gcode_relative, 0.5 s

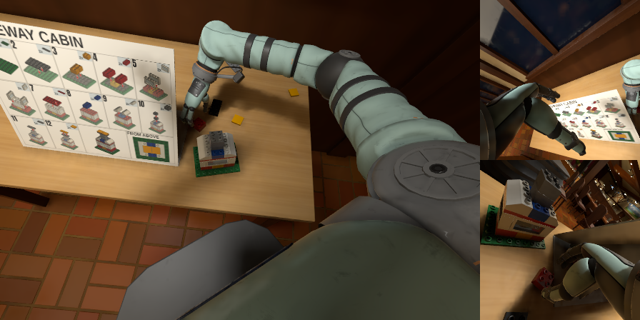R 517 -158 753, 0 0 -100, -38 92 0, 50, tips 13 8 105, 18 70 105, 4 71 105. L 468 3 1178, 0 0 -100, -100 0 0, 81, tips 13 10 103, 18 -89 104, 3 -90 105. Base. Head -30 55. Camera 162 -37 1269, 31 -29 -91, -49 -87 11

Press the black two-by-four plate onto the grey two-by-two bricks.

T1 G91 G1 X-1.8 Y2.9 Z-2.5 A0.2 B0.0 C1.6 S49.5
